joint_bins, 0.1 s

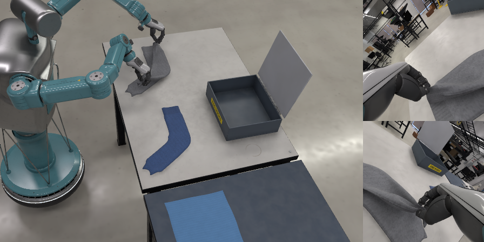R joints 113 0 -92 81 -120 103 -72, 594 12 53, 3 -1 -100, 85 -52 3, 2, tips 17 39 123, 26 55 124, 5 58 126. L joints -40 136 47 90 79 -53 66, 667 320 59, 0 0 -100, -96 -27 0, 0, tips 16 -46 122, 23 -55 126, 4 -53 124. Torso joints 155. Base. Camera 610 -1413 1379, 9 66 -75, 100 -6 6

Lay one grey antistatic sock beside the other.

131 128 124 132 132 126 133 0 128 128 128 128 128 128 128 128 128 130 125 127 135 125 127 132 0 128 128 128 128 128 128 128 128 128 128 128 128 128
